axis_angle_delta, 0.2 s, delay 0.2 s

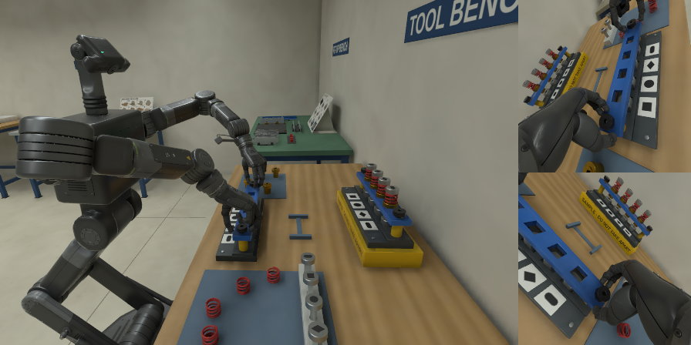R 469 -166 941, 0 0 -100, 96 27 -1, 42, tips 15 18 124, 24 75 125, 6 75 125, -10 40 66, -22 39 60. L 467 158 941, 0 1 -100, -65 76 1, 42, tips 15 -18 124, 23 -75 126, 6 -75 125, -10 -40 66, -21 -39 59. Base. Camera 591 -853 1359, -9 93 -35, 100 8 -4

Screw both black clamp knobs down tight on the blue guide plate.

right position: 0.1 0.0 -0.1; rotation: 0.01 -0.01 1.00 28.0; gripper: 4.2; thumb: 0.0 0.0 0.0; index: 0.0 -0.1 0.0; middle: 0.0 0.0 0.0; ring: 0.0 0.0 0.0; little: 0.0 0.0 0.0
left position: 0.0 0.1 0.0; rotation: -0.01 -0.01 1.00 27.9; gripper: 4.2; thumb: 0.0 0.0 0.0; index: 0.0 0.1 0.0; middle: 0.0 0.0 0.0; ring: 0.0 0.0 -0.1; little: 0.0 0.0 0.0
base: 0.0 0.0 0.0
